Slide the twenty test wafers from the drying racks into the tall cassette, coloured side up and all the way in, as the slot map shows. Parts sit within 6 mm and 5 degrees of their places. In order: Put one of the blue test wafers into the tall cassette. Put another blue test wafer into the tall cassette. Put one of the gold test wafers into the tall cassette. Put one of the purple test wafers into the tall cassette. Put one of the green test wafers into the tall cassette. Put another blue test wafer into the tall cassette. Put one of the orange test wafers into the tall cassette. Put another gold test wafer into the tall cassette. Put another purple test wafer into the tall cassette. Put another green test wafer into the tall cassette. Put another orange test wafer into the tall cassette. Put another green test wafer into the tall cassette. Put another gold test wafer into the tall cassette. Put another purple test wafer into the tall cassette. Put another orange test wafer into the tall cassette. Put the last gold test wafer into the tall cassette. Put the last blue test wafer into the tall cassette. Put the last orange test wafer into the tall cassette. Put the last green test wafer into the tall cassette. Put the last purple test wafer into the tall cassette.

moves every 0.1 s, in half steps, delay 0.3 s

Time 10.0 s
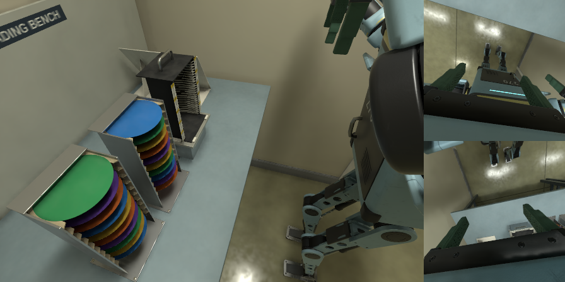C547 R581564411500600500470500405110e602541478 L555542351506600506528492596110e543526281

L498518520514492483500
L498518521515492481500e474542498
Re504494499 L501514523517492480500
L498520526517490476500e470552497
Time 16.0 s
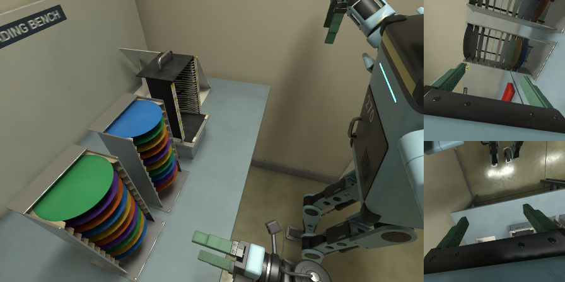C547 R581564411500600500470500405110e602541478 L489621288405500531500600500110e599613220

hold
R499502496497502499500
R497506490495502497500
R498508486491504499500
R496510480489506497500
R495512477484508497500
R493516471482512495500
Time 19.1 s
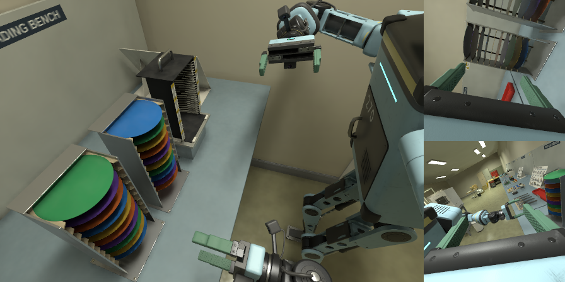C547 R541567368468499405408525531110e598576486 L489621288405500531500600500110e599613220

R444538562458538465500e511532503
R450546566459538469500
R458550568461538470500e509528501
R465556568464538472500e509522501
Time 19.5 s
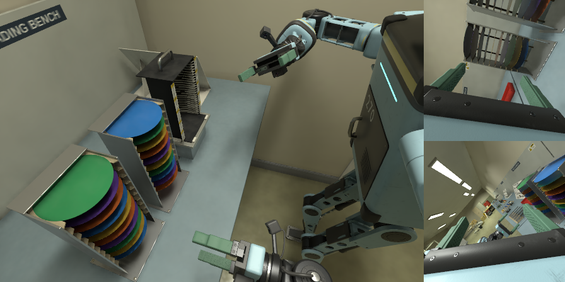C547 R525574380436483425435565541110e601586487 L489621288405500531500600500110e599613220

R472554570465538475500e509522501
R480558569468536477500
R487560567470534478500e511524501
R493556563473532481500
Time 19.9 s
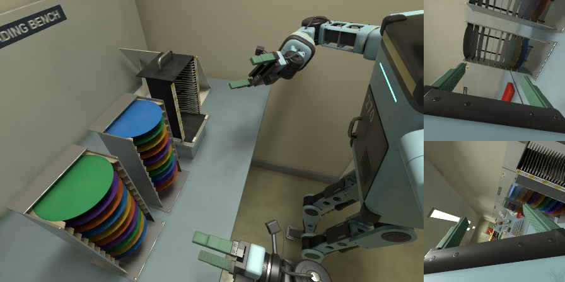C547 R516585395415482451462587533110e603592488 L489621288405500531500600500110e599613220

R498554559476530484500e508518500
R503554556479528486500
R507546550481526487500e506514500
R510542545484524488500
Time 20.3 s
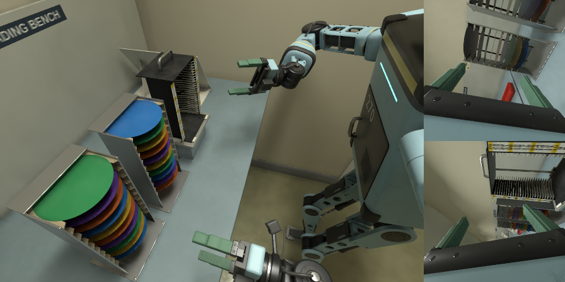C547 R514595407404487474481596521110e605596488 L489621288405500531500600500110e599613220

R511538541487522492500e506510498
R511534534487520493500
R509528529490516495500
R509524522492512494500e502506499
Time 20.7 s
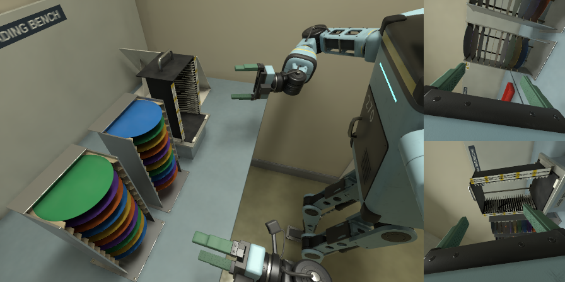C547 R516607420400495497495600508110e608600488 L489621288405500531500600500110e599613220

R507516517494510495500
R505508509
R501504504
R501502502500502500500
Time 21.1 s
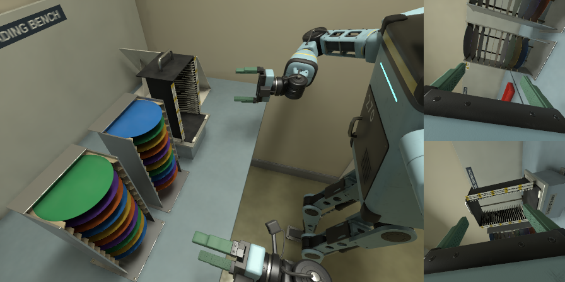C547 R517612425400499507499600501110e608602488 L489621288405500531500600500110e599613220

hold
hold
hold
R495496504499500498500
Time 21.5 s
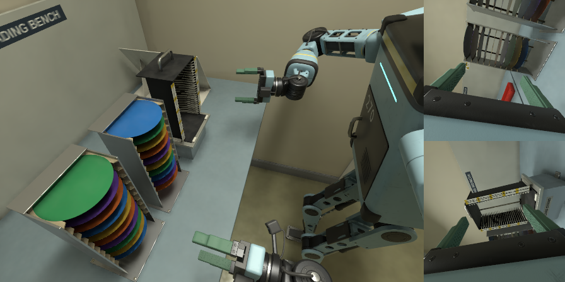C547 R518614426401500510500600500110e608602488 L489621288405500531500600500110e599613220

R490492507
R480488515498502494500
R471484522497502490500
R463478528498502488500
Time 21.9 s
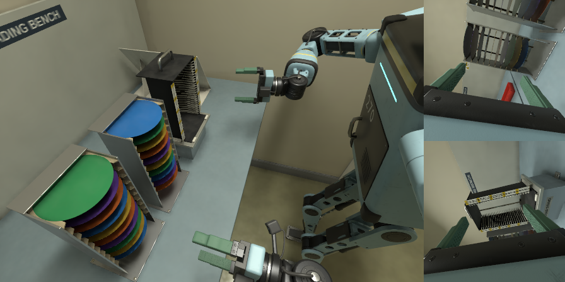C547 R517613427401501511501600500110e608602488 L489621288405500531500600500110e599613220

R456474535498504486500e491456505
R451466543497504482500
R449456550496504480500
R453454557495504478500
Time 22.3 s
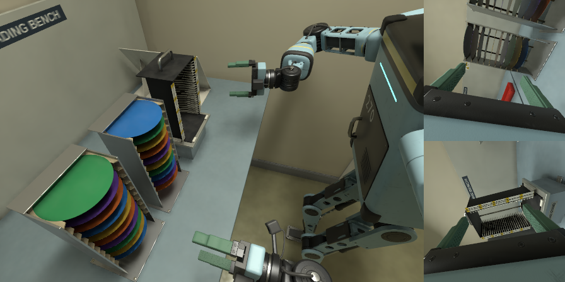C547 R509609433401509513509600498110e607595489 L489621288405500531500600500110e599613220

R460450559495504478500
R467450561495506478500
R474452563495506478500
R477452568496504480500
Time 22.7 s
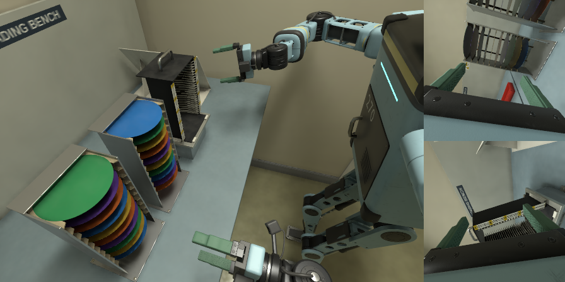C547 R499599445404525515524597494110e606584491 L489621288405500531500600500110e599613220

R482454575496504480500
R487460578495506478500
R491462578495506478500e508458500
R500466580496504480500
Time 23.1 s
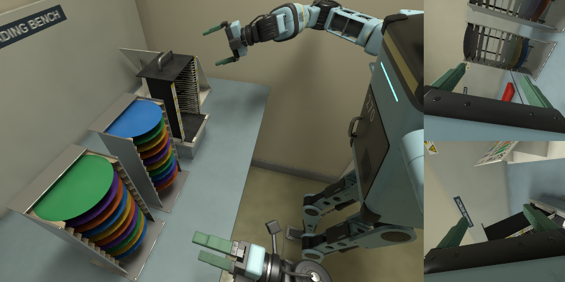C547 R494588460410539518538592490110e608574491 L489621288405500531500600500110e599613220

R507466584496504480500
R513474582495506478500
R518474578496506480500
R518480572497504482500
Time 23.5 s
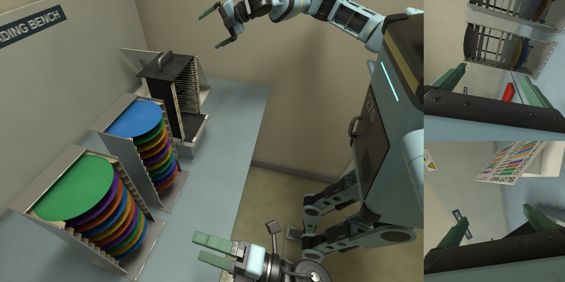C547 R493581477418553519552584486110e610566492 L489621288405500531500600500110e599613220

R517484566497504484500
R515490556498504486500
R514494544498504488500
R510496531
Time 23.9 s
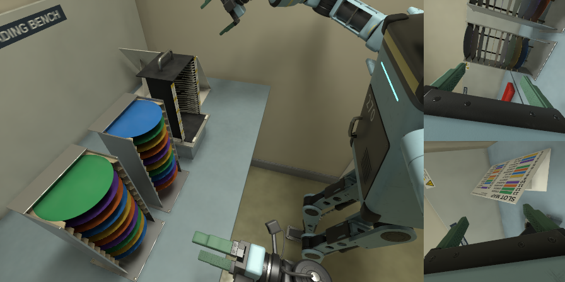C547 R497576493426565520562576482110e611563491 L489621288405500531500600500110e599613221

R503498518499502496500
R501500510
hold
hold
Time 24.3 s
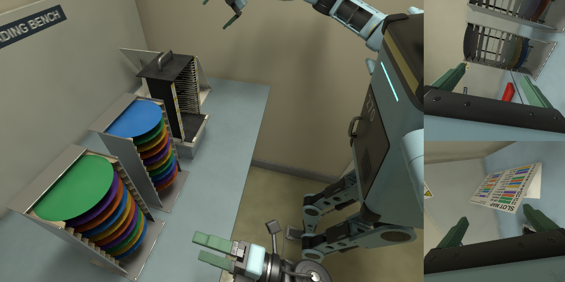C547 R499575500431569520566572479110e610562491 L489621288405500531500600500110e599613220

R498500494501498502500 L498500501500500500460
R494498487e502494499 L496498501500500500460
R491500478501498504500 L494496502500500500460
R490500468500496508500 L490492503
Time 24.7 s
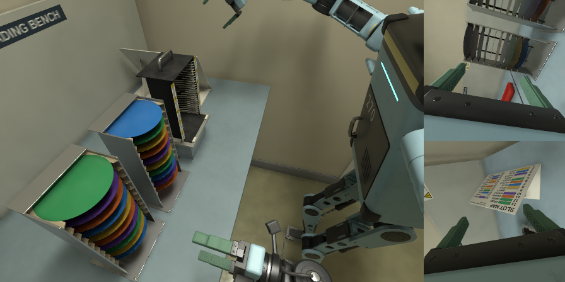C547 R499575500431569520566572480110e610562491 L489621288405500531500600500110e599613221

R489500457502496512500 L485488505
R486506448502494514500 L482490508500500500460
R483514434503492516500 L476490510500500500460
R485518427501492516500 L471488509500500500460
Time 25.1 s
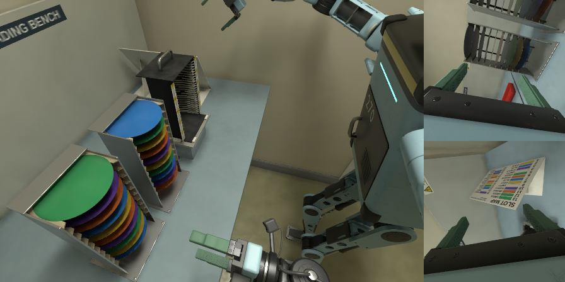C547 R497575493427565519562576482110e610562491 L487620288405500531500600500089e596611220

R491522425502492518500e506514505 L471486509500500500460
R496526426502492520500 L474488510499500498470
R499528425502490520500 L472488511
R501532424502490518500 L468488512
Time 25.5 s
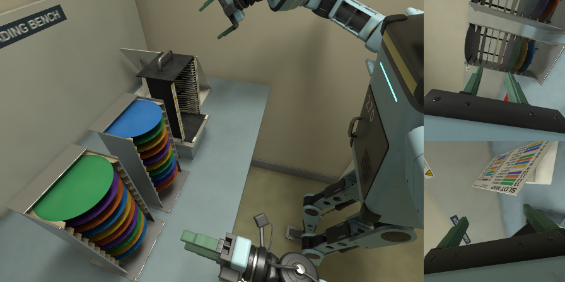C547 R494579478418555516553583486110e611566492 L481617290405500531500600500031e589609220

R504532427502490518500 L468490510
R508534431502490520500 L471492509
R515536434502492520500 L471494509
R522540436502492518500 L469494510
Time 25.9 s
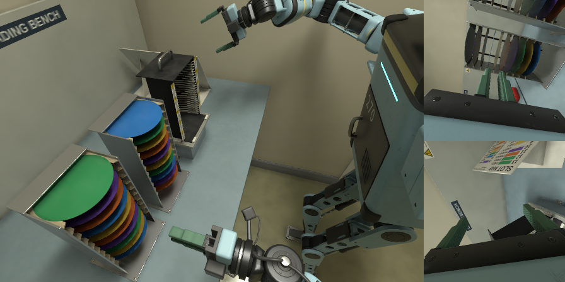C547 R494585462410542511541591491110e611572493 L474615293405500531500600500015e581607222

R525542440502490518500 L468494510
R528542441502490520500e504542501 L468494512
R530546442502492520500 L470494512
R533548444504492520500 L469496510
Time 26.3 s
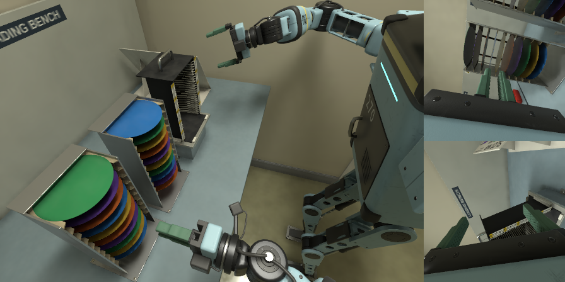C547 R499594448404529505528596495110e612581493 L468613295405500531500600500015e576609225

R537544444504490520500 L468496510
R541540449502490518500 L469496510
R541534458501492516500 L473498508
R540528467502494514500 L479498507
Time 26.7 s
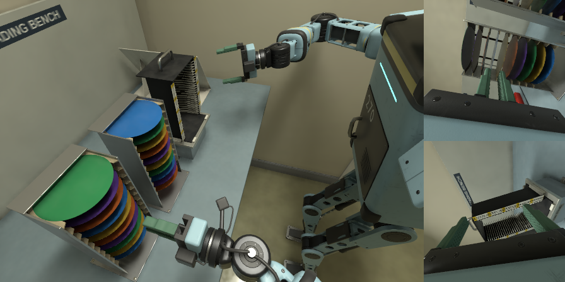C547 R506603436401514499514599498110e613592493 L461612297405500531500600500015e570612228

R532522475502494512500 L483500505
R526514481501496510500 L487500504
R517508488500498506500 L490500503
R510506493501498504500 L494500500
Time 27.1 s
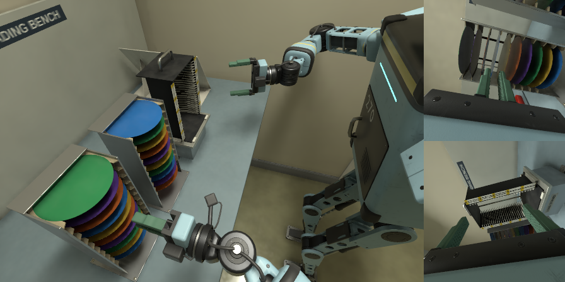C547 R513609429400505495505600500110e615599492 L456612299405500531500600500015e567613231

R505504496
hold
hold
hold
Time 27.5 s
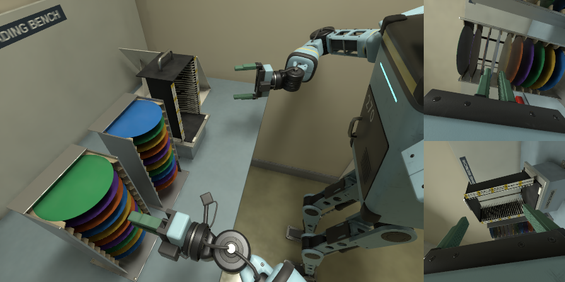C547 R517611426400500493500600500110e618603492 L454612299405500531500600500015e565614232

L493498504
L486498509
L476498512
L470500512
L466500513501500502500
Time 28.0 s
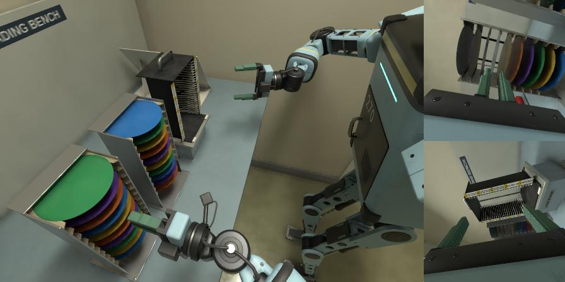C547 R517611426400500493500600500110e618603492 L453612300405500531500600500015e564614233

L467500515
L472500511
L482500508
L491500505
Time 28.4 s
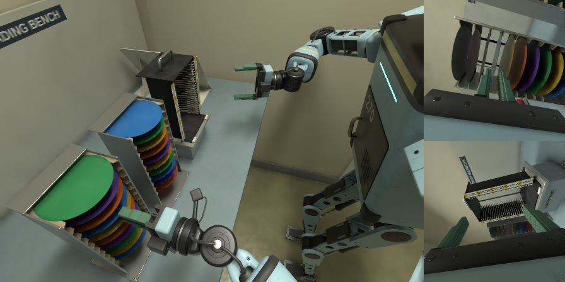C547 R517611426400500493500600500110e618603492 L447612302405500531500600500015e559617238

hold
hold
hold
L499500498500500500484
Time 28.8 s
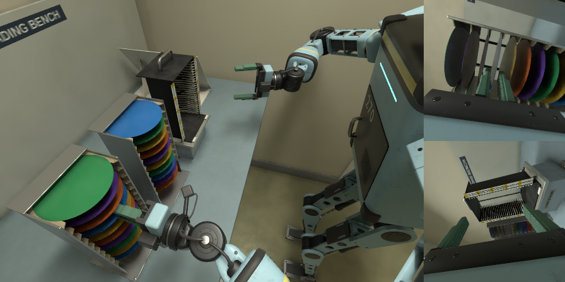C547 R517611426400500493500600500110e618603492 L443611304405499531499600500015e557617240

hold
hold
hold
hold
L500496500
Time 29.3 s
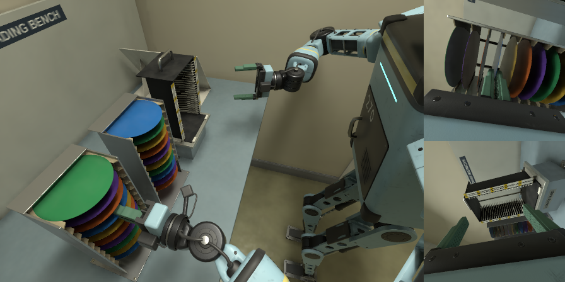C547 R517611426400500493500600500110e618603492 L443611304405499531499600500000e557617240

hold
hold
hold
L508498498
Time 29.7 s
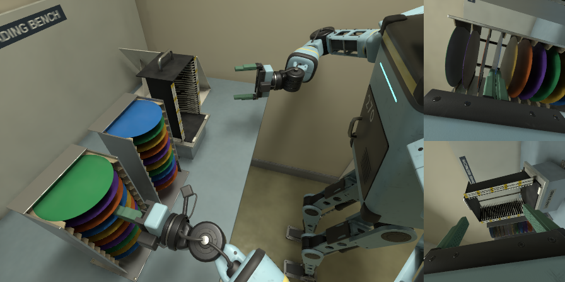C547 R517611426400500493500600500110e618603492 L443611304405499531500600500000e557616240

L517498495
L532498490
L543498484
L548498485
L548498485e532480467
